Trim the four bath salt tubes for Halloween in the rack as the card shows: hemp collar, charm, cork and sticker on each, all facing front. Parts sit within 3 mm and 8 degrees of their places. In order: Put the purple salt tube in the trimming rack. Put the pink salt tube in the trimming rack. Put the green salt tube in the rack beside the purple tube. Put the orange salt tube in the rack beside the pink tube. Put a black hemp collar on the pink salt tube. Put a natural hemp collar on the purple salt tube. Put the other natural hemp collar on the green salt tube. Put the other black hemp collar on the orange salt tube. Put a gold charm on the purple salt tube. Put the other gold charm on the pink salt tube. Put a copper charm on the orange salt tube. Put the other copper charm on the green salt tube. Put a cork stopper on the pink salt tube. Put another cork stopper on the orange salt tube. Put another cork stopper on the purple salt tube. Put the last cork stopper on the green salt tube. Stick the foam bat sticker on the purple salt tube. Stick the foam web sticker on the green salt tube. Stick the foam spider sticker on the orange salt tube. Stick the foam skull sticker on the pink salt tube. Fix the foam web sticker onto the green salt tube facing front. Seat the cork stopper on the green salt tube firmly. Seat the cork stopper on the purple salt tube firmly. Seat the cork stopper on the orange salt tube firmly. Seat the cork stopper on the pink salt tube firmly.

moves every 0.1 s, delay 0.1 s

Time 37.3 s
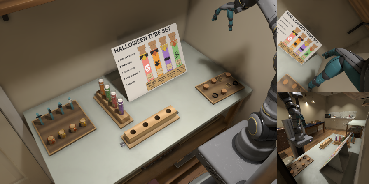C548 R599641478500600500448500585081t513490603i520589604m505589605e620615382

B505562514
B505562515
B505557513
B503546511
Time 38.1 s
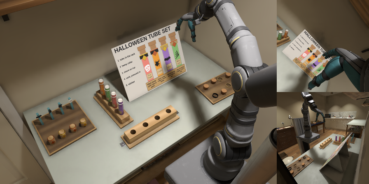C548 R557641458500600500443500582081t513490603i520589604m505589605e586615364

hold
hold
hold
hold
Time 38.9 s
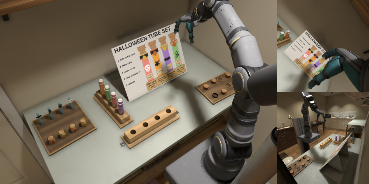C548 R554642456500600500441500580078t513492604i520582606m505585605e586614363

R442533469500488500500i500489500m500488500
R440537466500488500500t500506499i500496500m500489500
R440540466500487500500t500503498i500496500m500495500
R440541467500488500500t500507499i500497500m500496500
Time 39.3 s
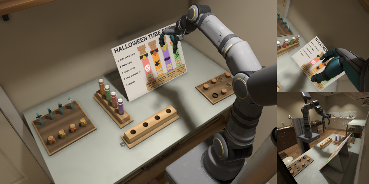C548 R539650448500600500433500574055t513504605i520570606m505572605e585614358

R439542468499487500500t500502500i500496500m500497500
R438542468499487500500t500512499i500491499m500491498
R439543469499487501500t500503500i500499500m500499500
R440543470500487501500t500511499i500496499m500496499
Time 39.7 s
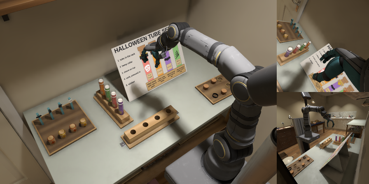C548 R518664437501600500423501563040t513512604i520564605m505565604e584614357

R441544472500488501500t500498500i500504500m500504501
R442545472500488500500
R444548473500488500500
R449550475500488500500
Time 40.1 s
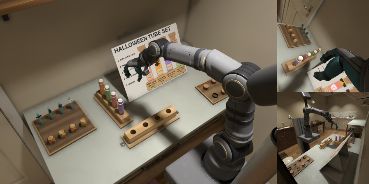C548 R501678428501600500415501553041t513513604i520566605m505567605e579615362

R460548480500489501500
R473542486500491501500
R485529492
hold
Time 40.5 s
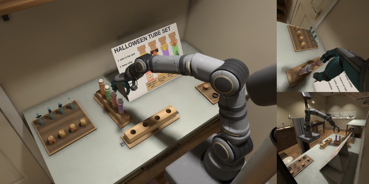C548 R488692422501600500410501543043t513512604i520567605m505568605e573618369

hold
hold
hold
hold
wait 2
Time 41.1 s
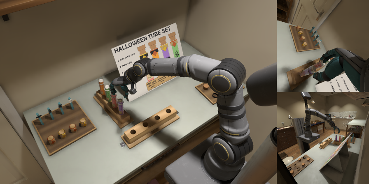C548 R487695421500600500409500542043t513512604i520567605m505568605e572619371

hold
R501499502
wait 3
R500500500
hold
R500501500
R499507500
R498514499
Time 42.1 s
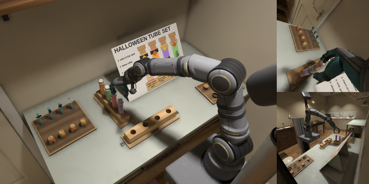C548 R487695422500600500409500542043t513512604i520567605m505568605e572619371

R498519499
R499521500
R500521501
R501520501
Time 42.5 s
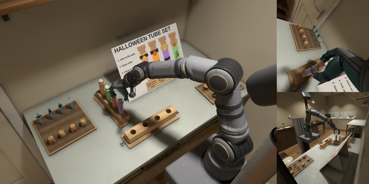C548 R486699421500600500409500542043t513512604i520567605m505568605e570620373

R501515501
hold
hold
hold
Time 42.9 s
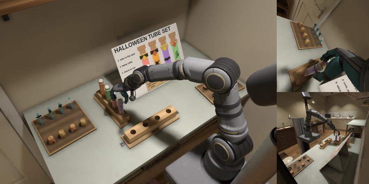C548 R487704421500600500409500542043t513512604i520567605m505568605e569621374

hold
Rt500503500i500498500m500497500
Rt500506500i500495500m500495500
Rm500495500
Ri500495500m500495500
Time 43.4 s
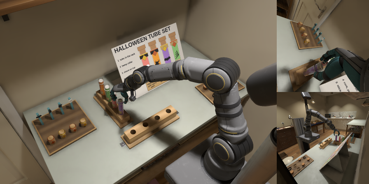C548 R487705421500600500409500542037t513515604i520564605m505565605e569621375

Rt500504500i500496500m500495500
Ri500496500m500495500
Rt500503500i500496500m500495500
Rt500503500i500496500m500495500
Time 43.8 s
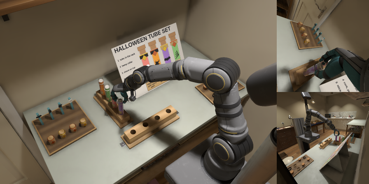C548 R487705421500600500409500542028t513519604i520559605m505559605e569621374

Rt500504500i500496500m500495500
Rt500504500i500496500m500495500
R500498500t500499500i500496500m500499500
R500490500i500496500
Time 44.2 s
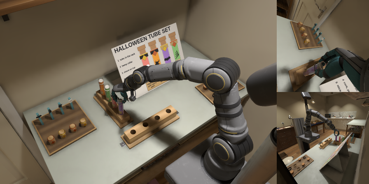C548 R487705421500600500409500542022t513521605i520555605m505555606e569621374

R500481500i500495500
R500472500i500495500
R500469500500499500500i500495500
R503468500500496500500i500495500
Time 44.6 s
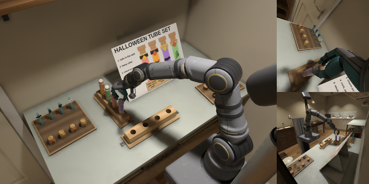C548 R487699421500600500409500542020t513519604i520550605m505555606e570620373

R507471499500491500500i500495500
R518477498500482500500i500495500m500501500
R528484496500473500500t500503500i500499500m500498500
R537489495500464500500t500508499i499498499m500495499
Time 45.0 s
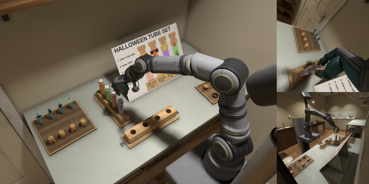C548 R489691421500600500405500532017t513520604i520544606m505555606e573618371

R541493494500459500500t500506500i500498500m500494500
R543495493499457500500t500505500m500495500
R543497492499456500500t500503500m500495500
R544498492499456500500t500504500m500495500
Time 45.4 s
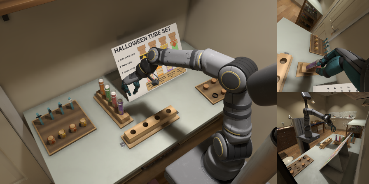C548 R501689419501600501400501492007t513526604i520543606m505549605e579617371

R545499491499456500500t500504501m500495500
R547500492499456500500t500504500m500495500
R547501493499456500500t500505500
R547502494499457500500t500506500
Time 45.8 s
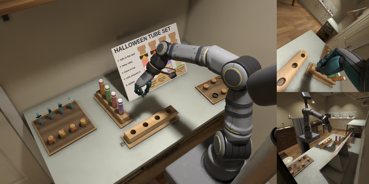C548 R514689416500600501414501449000t513530605i520542606m505543606e582618374

R545503495499458499500
R538505495499464499500t500502499i500499499m500499499
R529507496499470499500t500505498i499497499m500497499
R518507497499480499500t500509497i499495498m500496498
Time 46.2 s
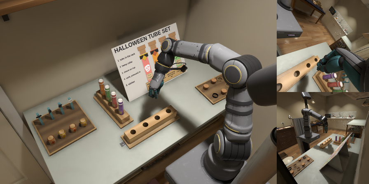C548 R527689414499600501442500419000t513534605i520542605m505542605e584619377

Rt501513495i498494497m499494497
hold
Ri498495498
Rt501510496
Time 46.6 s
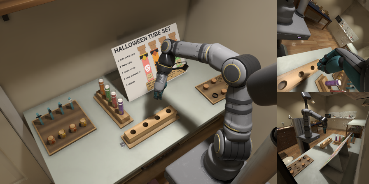C548 R530691414500600500453500412000t513537604i520541605m505540605e584620379

hold
R500498501
R500489501
R500480501
R500480500
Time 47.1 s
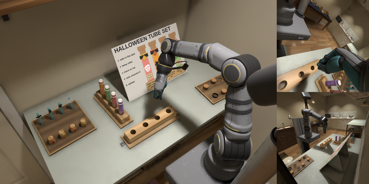C548 R530690414500600500453500412000t513537604i520542605m504540605e584620379

hold
hold
hold
hold
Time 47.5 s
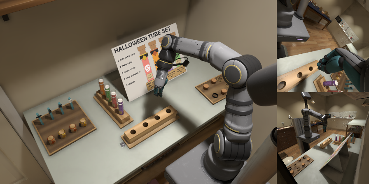C548 R530686414500600500453500412000t513537604i520542605m504540605e584619377

hold
B500504500
B499516500
R499500500 B497532500
B496547499
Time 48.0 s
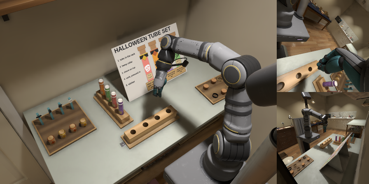C548 R529685413500600500453500412000t513537604i520542605m504540605e583619376

B495556499
B495557499
B496550500
B497538500
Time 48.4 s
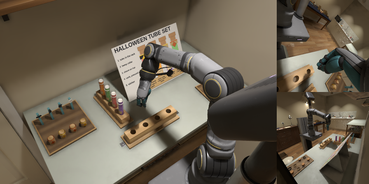C548 R511686398500600500453500412000t513537604i520542605m504540605e567619363

B498521500
hold
hold
hold
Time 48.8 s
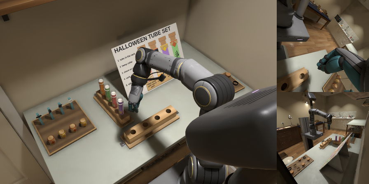C548 R505686393500600500453500412000t513537604i520542605m504540605e559619357

hold
hold
hold
R495497509500504500500
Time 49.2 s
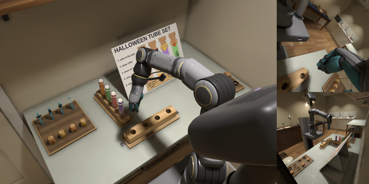C548 R505686393500600500453500412000t513537604i520542605m504540605e560619357

R489495519500508500500t501504498i499498499m500500499
R481496532500513500500t500490501i502513502m501511501
R475501541500517500500t500480501i501521501m501521501
R471507548500520500500t500478501i500523500m501523501
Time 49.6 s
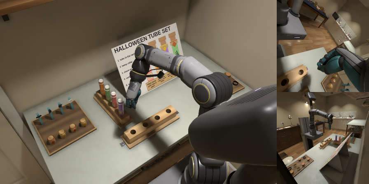C548 R502684399501600500446500416000t513534604i520546606m505545605e559621360

R468512551500522501500t500481500m500518500
R469515551501522501500i499509499
R471518547501522501500
R477520538501518500500m500502500
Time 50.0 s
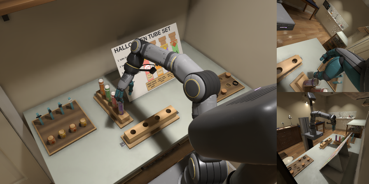C548 R493688413500600499429500429041t513513604i520566606m505566605e555629371

R482521528501515500500
R489517517
hold
hold
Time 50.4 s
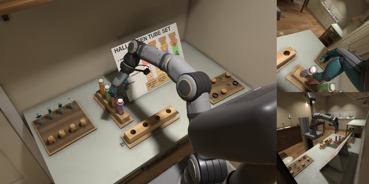C548 R487694422501600500419500441044t513511604i520567606m505568605e552635377

R500501501500501501500
hold
hold
R501507500
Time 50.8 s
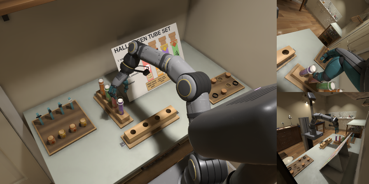C548 R487694422500600500419500442044t513511604i520567606m505568605e551635377

R501514499
R500520498
R500521498
R499521498
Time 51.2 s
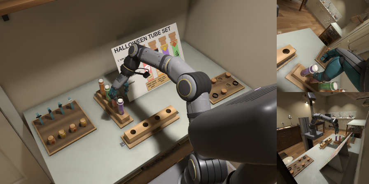C548 R487697422500600500419500442044t513511604i520567606m505568605e552636378

R499520499
R500515499
hold
hold
